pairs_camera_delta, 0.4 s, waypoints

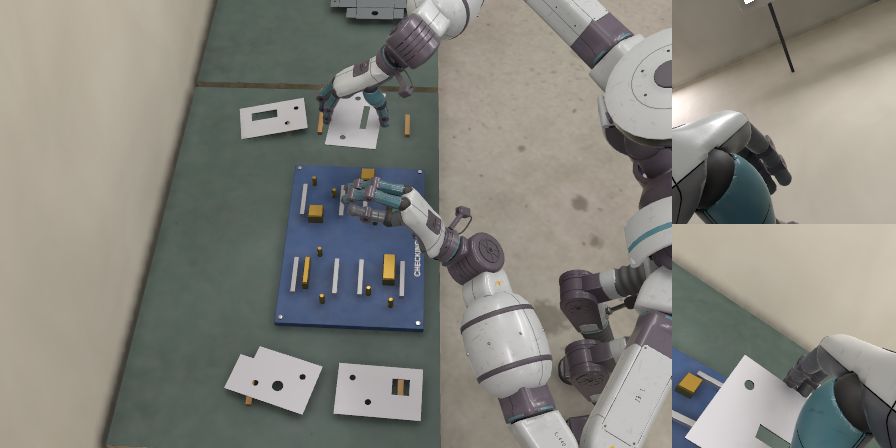R 44 -234 1764, 5 54 84, -98 -12 13, 106, tips 21 -4 154, 30 122 155, 6 122 154. L 36 -39 1456, -96 -14 22, 13 50 86, 42, tips 22 -27 153, 30 -89 154, 6 -90 154. Base. Camera 2342, -4 -60 -80

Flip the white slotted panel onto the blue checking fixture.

R: position x=-40 y=+46 z=-99 rotation rx=-2.8 ry=-16.3 rz=-22.3 grip=-15 thumb thumb_x=+0 thumb_y=+13 thumb_z=+2 index index_x=-1 index_y=-9 index_z=+1 middle middle_x=+0 middle_y=-4 middle_z=+0 | L: position x=+28 y=-36 z=+52 rotation rx=-4.5 ry=+3.6 rz=+14.2 grip=+1 thumb thumb_x=+0 thumb_y=+1 thumb_z=+0 middle middle_x=+0 middle_y=+0 middle_z=+0 | base forward=+0 left=+0 turn_left=+0.0
